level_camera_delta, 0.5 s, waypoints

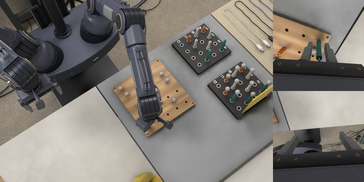R -382 1004 411, 0 100 0, -83 0 -56, 110. L -5 1205 376, 0 100 0, -65 0 -76, 32. Base. Camera 2063, -4 92 40, 100 5 0

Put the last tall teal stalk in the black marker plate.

R500500500500500500500 L499509500500500500468 B500500500
